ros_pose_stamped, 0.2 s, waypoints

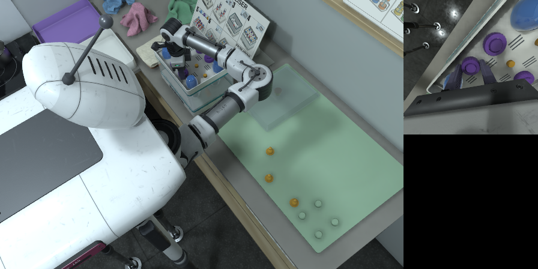R 510 394 170, 0 1 -100, 56 83 1, 41. Base. Camera 175 -487 1261, 19 47 -86, 83 -55 -12
pose: {position: {x: 0.5096, y: 0.3936, z: 0.1699}, orientation: {x: 0.295, y: 0.956, z: 0.006, w: 0.000}}
gripper: {position: 0.0405}
base: {forward: 0.0000, left: 0.0000, turn_left: 0.000}

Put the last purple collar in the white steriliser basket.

pose: {position: {x: 0.5098, y: 0.3936, z: 0.1699}, orientation: {x: 0.294, y: 0.956, z: 0.004, w: 0.003}}
gripper: {position: 0.0505}
